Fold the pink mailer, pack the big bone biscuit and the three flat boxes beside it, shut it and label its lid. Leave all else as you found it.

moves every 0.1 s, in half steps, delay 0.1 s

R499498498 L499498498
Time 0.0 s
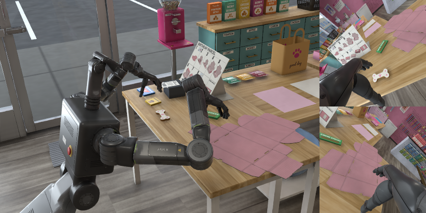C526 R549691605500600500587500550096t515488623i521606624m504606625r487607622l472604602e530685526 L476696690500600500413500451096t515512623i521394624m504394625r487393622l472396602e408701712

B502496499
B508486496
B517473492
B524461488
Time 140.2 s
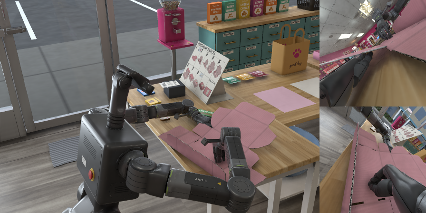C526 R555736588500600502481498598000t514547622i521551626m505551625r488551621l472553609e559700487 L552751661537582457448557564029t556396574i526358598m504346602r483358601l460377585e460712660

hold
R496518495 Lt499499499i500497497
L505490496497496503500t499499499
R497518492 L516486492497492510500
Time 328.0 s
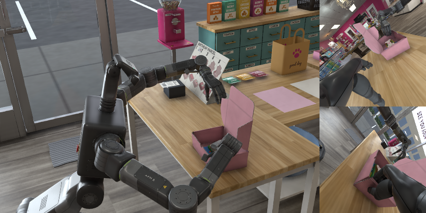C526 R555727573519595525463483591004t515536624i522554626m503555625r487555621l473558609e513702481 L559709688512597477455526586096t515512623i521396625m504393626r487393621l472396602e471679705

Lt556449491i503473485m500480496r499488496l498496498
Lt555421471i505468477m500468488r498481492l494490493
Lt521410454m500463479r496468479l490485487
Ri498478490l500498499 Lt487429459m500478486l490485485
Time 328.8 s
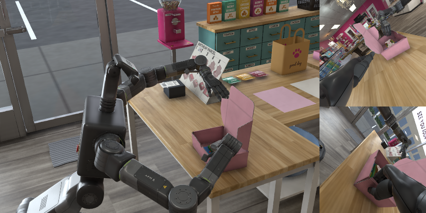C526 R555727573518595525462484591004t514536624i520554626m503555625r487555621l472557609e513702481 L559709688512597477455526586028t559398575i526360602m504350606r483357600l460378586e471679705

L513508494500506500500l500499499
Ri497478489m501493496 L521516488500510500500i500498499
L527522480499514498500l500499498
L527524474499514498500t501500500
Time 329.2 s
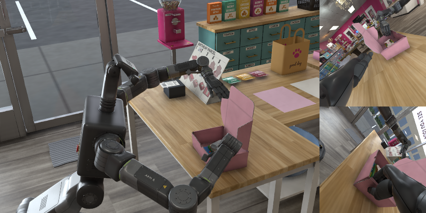C526 R555727573519595525463484591004t515536624i522554627m503555625r488555621l473557609e513702481 L561711687511596476458526587030t556396575i527357597m504346602r483355597l460377585e476680702

L522522467500512500500i500500499
L517516463500506500500t501500500i500501500l500499499
L510512461t498499500e506502494
L502510463t501500500i500501500
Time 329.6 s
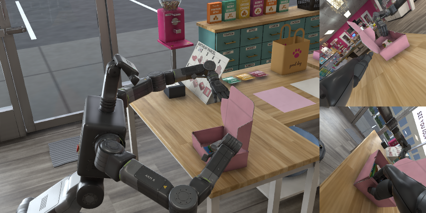C526 R555727573519595525462484591004t515536624i522554626m504555625r488555621l473557609e513702481 L566716681509596475466527590029t556396575i527358599m504346602r483355597l461378586e483682696

L498504469i500501500l499499498
L494504477i500497496
L489498487500502500500t499500500
L481496494l500499499
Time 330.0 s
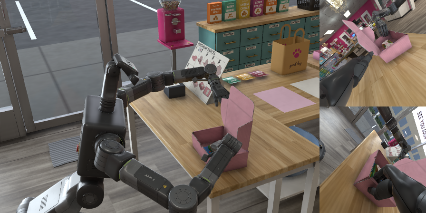C526 R555727573519595525462484591004t515536624i522554626m504555625r488555621l473557609e513702481 L567718674509596475466527590028t557397574i526361603m504346602r483355597l460377586e482683697

L475494496499502498500
L473494495499502498500l500498498
L472496493500502500500l500498498
L471498491i501497496
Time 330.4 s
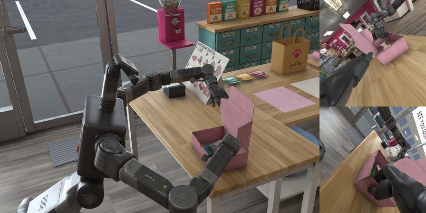C526 R555727573519595525462484591004t515536624i522554626m504555625r488555621l473557609e513702481 L562718673510596475467527591028t556396574i526360601m504346602r483355597l460377585e477683701

L471498489i501497495
L471498489i502496495
L472498486i502496494l500501501
L473500484i503496494e475496515
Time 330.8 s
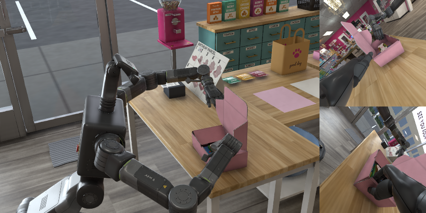C526 R555727573519595525462484591004t515536624i522554626m504555625r488555621l473557609e513702481 L557718672509596475467527591029t556396574i525359600m504346602r483355597l460376584e471684705

L474500481500498500500i503497494
L474500481500496500500i504497494
L478498478500494500500i504497493
L480496479500492500500
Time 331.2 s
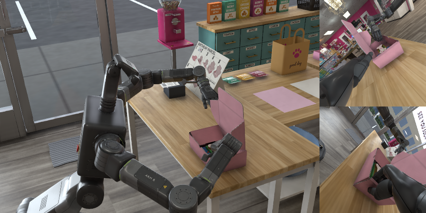C526 R555727573519595525462484591004t514536624i522553626m504555625r487556621l473558609e513702481 L552718669510596475465527590029t556396574i525358599m504346602r483355597l460377585e465683709

L482496479502490499500i504498494
L482496479502490499500i505496493
R499512498t506534484i498480491m501493497l500496499 L484496478500492500500i505498498
L487494481500494500500
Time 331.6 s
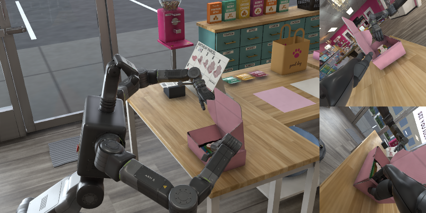C526 R555727573519595525462484591004t514535624i522553626m504555625r487557621l473559610e513702481 L548718665511596476458527587031t556396574i526355592m504346602r483355597l460377585e460683711

L494496487i505501502
Rt507535484i500482492m500494498l501496499 L497498492
Li505501502
R501512497t508535484i501483493
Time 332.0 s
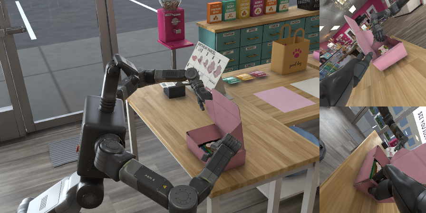C526 R555727573519595525462484591004t513535624i519553626m504555625r487557621l472558610e513702481 L547717663512596475455528585031t556396574i526355593m504346602r483355597l460377585e457683712

Ri503485494
R501512497 L508500504i505501501
L517500511
Ri498481491 L525500523i504501501
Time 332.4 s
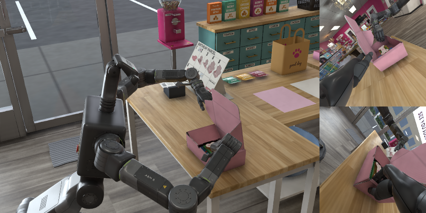C526 R555727573519595525462484591004t514535625i521553626m504555625r487557621l472559610e513702481 L547717663512596475455528585030t556396574i527356595m504346602r483355597l460377585e458683712

L530498532i503498498
L531498542i500500501
L530498545i497501502e527494486
L521496543i496502503
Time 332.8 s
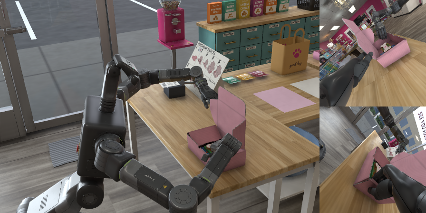C526 R555727573519595525462484591004t514535625i521553626m504555625r487557621l473559610e513702481 L553717670512596476456527586031t556396574i531355594m504346602r483355597l460377585e463683710

L509492539i497501501
L493488536i498500500
L483488537
L479484537
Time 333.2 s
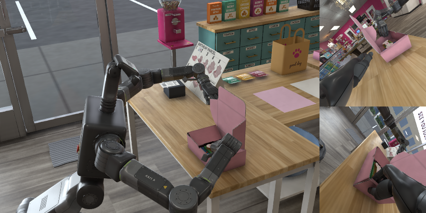C526 R555727573519595525462484591004t514535625i521553626m504555625r487557621l472559610e513702481 L555716679512596476456527586030t556396574i527357597m504346602r483355597l460377585e465683709

L476484536
L479484531
L485486524
L491490511
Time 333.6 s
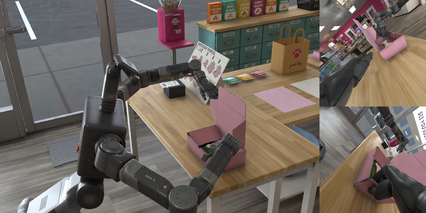C526 R555727573519595525462484591004t514535625i521553626m504555625r487557621l472559610e513702481 L551714687512596476456527586030t556396574i527357597m504346602r483355597l460377585e462682711

hold
hold
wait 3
Rt509534484l501494498 L501498497
hold
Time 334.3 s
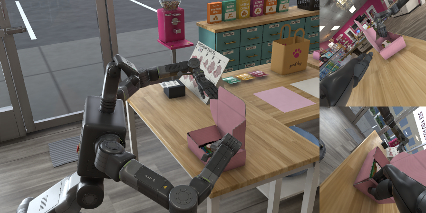C526 R555727573519595525462484591004t514535625i521553626m504555625r487557621l472559610e513702481 L550713688512596476456527586030t556396574i527357597m504346602r483355597l460377585e461682711

hold
hold
L499498498t502501501i500501502
Lt517516510i498508510m500506506r500501502l500501501
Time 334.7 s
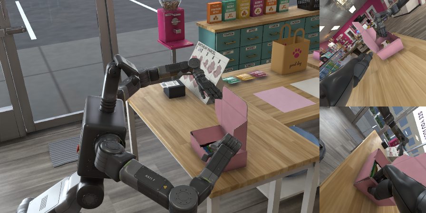C526 R555727573519595524462484591004t515536624i521554626m504555625r488556621l472557609e513702481 L550713688512596476456527586030t556396574i527357597m504346602r483355597l460377585e461682711

Lt522544528i497519518m500516513r501509509l502503504
Lt503573543i495527521m500530519r503521517l504505507
Lt462590542i496526517m500539517r504527519l508511512
Lt441577523i498519510m500530510r504527515l509513512
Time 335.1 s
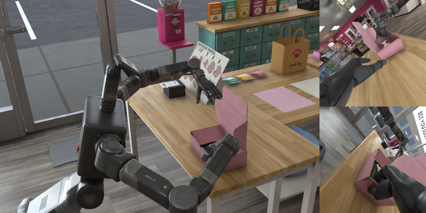C526 R555727573519595524462484591004t515536624i521554626m504555625r488556621l472557609e513702481 L550713688512596476456527586059t573449609i523380618m504369619r485369610l463380589e461682711

Lt456546506i499510504m500517503r502518508
Lt475522497m500506501r501510504l504506505
Lt490508498l502504503
hold
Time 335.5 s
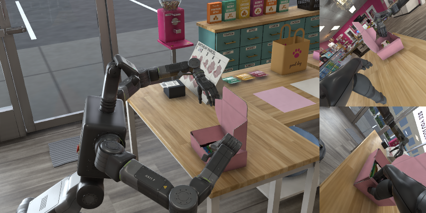C526 R555727573519595524462484591004t515536624i521554626m504555625r488556621l472557609e513702481 L550713688512596476456527586096t519510624i521395624m504393625r488392621l471393601e461682711

Lr500501500
hold
hold
hold
hold
hold
hold
hold
Rt506533485m501493497r501496498
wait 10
Rr500497499l502496499
hold
hold
hold
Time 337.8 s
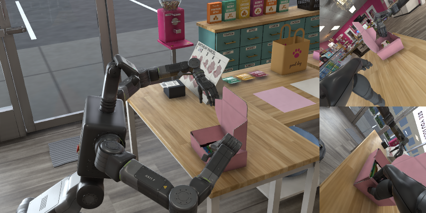C526 R555727573519595524462484591004t515536624i521554626m505555625r488556621l473557609e513702481 L550713688512596476456527586096t515512623i521394624m504394625r488393622l472395602e461682711

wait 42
Rt507533485l502495498
hold
hold
hold
hold
hold
hold
hold
hold
hold
hold
hold
hold
hold
hold
hold
hold
hold
hold
hold
hold
hold
hold
L488494483502500499500t500493502i500508502m500503500r500503500l500502501
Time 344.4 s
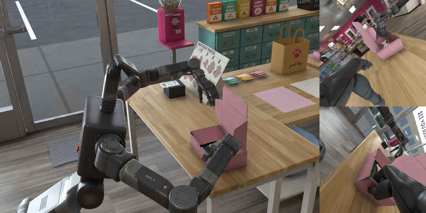C526 R555727573519595524462484591004t515536624i521554626m505555625r488556621l473557609e513702481 L550713688512596476456527586096t515512623i521394624m504394625r488393622l472395602e461682711

L474492469504500501500t500487502i500513502m500508500r500508500l500506503
L464488451505502502500t500485501i500516501m500512500r500512500l500508504e466488512
L460486440505502502500t500489500i500511500m500512500r500512500
L460486433505502502500t500492499i500510499m500512500r500512500l500504502
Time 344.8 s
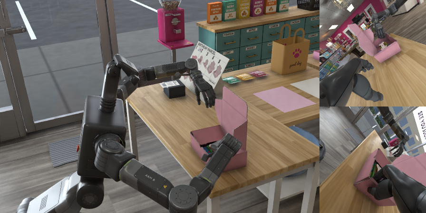C526 R555727573519595524462484591004t515536625i521554626m505555625r488556621l473557609e513702481 L545711681511597478457524587077t515498625i521409626m504403625r488403622l472402605e457681712

L463492430506502504500t500491500i500504500m500512500r500512500l500506503
L471492429506502504500t500494500i500505500m500510500r500505500l500511503
L475492428507504502500t500495500i500503500m500505500r500505500l500511502
L480494429507504502500m499500500r500503500
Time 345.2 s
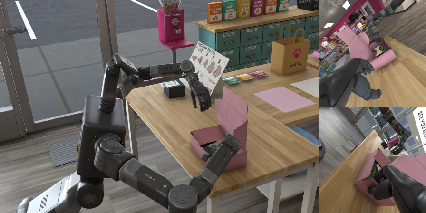C526 R555727573519595524462484591004t515536624i521554626m505555625r488556621l473557609e513702481 L538710667508598483457519588058t515489625i521416625m504417625r488415622l472412609e452680714

L485494431507502502500t500490499i500506499m500501499l500502500e511486496
L492496427508504499500t499500500i500501500m500501500
L497498423509506497500t500501500
L501498417509506495500
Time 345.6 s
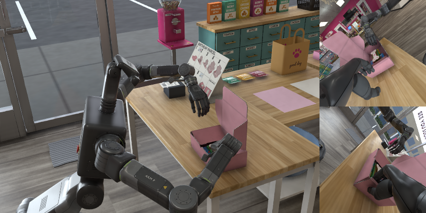C526 R555727573519595524462484591004t515536625i521554626m505555625r488556621l473557609e513702481 L535710651508599489460513591052t515486624i521420625m504418625r488418622l472416609e456677712

L504500420509506495500
L508502425511506494500e543480477
L511506435509504495500
L511524447505502496500
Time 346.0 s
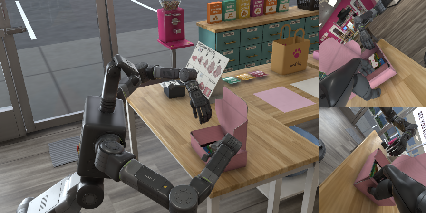C526 R555727573519595524462484591004t515536624i521554626m505555625r488556621l473557609e513702481 L537710638511599496464508593054t515487624i521419625m504418625r488418622l472416609e463674709

Rt507532485m500492496l501496498 L512548460
L509556476
L504556488499500498500e508516497
L501548496
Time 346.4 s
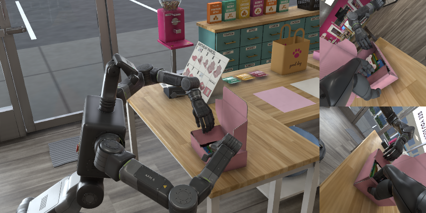C526 R555727573519595525462484591004t515536624i521554626m505555625r488556621l473557608e513702481 L539720630512599497464507593054t515487624i521419625m504418625r488418622l472416609e469675706

L499536498
L498520501
hold
hold
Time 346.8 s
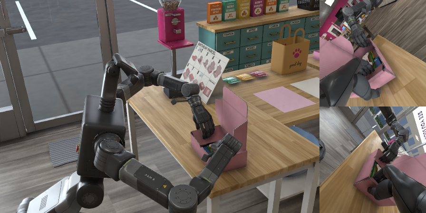C526 R555727573519595524462484591004t515536624i521554626m505555625r488556621l473557608e513702481 L540726630513599497464508593054t515487624i521419625m504418625r488418622l472416609e469678706

hold
hold
hold
L498500501
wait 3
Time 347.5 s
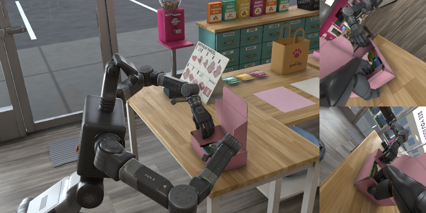C526 R555727573519595524462484591004t515536624i521554626m505555625r488556621l473557608e513702481 L539726631512599497464508593054t515487624i521418625m504418625r488418622l472416609e469678706

L500504500t500495500m500505500r500505500l500505500
L500508500t500492500m500508500r500508500l500508500
L500508500t500498500i500502500m500501500r500505500l500505500
L499506498t500496499i500504500m500500499
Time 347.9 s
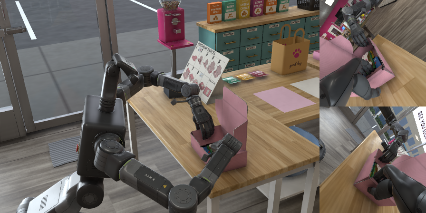C526 R555727573519595525462484591004t515536624i521554626m505555625r488556621l473557608e513702481 L540727631512599497464508593049t515484624i521419625m504421626r488422622l472420609e469678706

L499504498t500494499i500507500m500502499
L499504498r500503500l500503500
Lr500504500
Lt500497500i500504500m500503500r500505500l500505500
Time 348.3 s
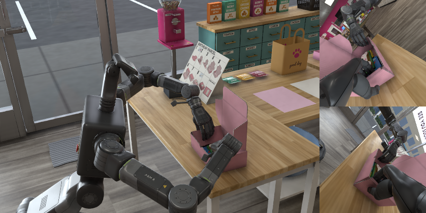C526 R555727573519595525462484591004t515536624i521554626m505555625r488556621l473557608e513702481 L540729630512599497464508593039t515478624i521423625m504423625r488424622l472423609e469679706

Lt500497500i500504500m500503500
Li500504500r500503500l500503500
Lt500497500i500505499m500503500r500503500l500503500
Lt500497500m500503500r500504500
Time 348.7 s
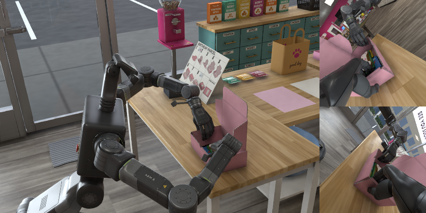C526 R555727573519595525462484591004t515536624i521554626m505555625r488556621l473557608e513702481 L540729630512599497465508593033t515474624i521426626m504426625r488429622l472427609e469679706

Li500505499m500503500l501503500
Lt500497500m500503500r500502499
Li500504500r500502499l500502500
Lt500497499i500504500m500503500l500502500
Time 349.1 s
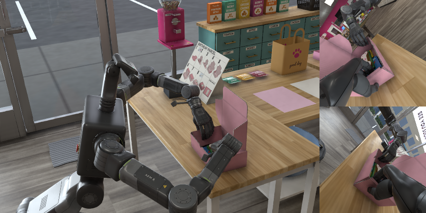C526 R555727573519595525462484591004t515536624i521554626m505555625r488556621l473557608e513702481 L540729630512599497465508593027t516471624i521429625m504429625r488431622l473431609e469679706

Lt500496499i500505500m500503500l500502500
Lt500494498i500506499m500504499l500502500
Lt500494499i500506499m500504499l500502500
Lt500493499i500506499m500504499l500502500
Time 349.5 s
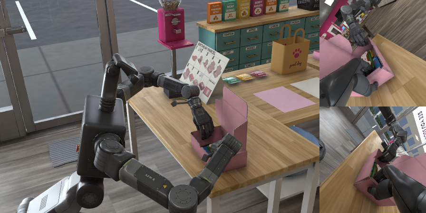C526 R555727573519595525462484591004t515536624i521554626m505555625r488556621l473557608e513702481 L540729630512599497465508593021t516468623i521432625m504432625r488433621l472433609e469679706

Lt500495499l500502500
Lt500498499i500503499l500502500
Lt500499500i500502500m500501501l500502500
Lt500500501i500501500m500500501l500502500
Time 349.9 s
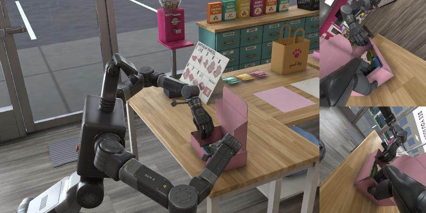C526 R555727573519595524462484591004t515536624i521554626m505555625r488556621l473557608e513702481 L540729631512599497464507593015t515465623i521436625m504435624r488433621l472435609e469679706

Lt501491498i500505499m500503500r500501500
Rt506532486r501497499l502497499 Lt502485495i500508498m500504498
Lt502483494i500510497m500506498r500502500
Lt502484494m500505498l500502500
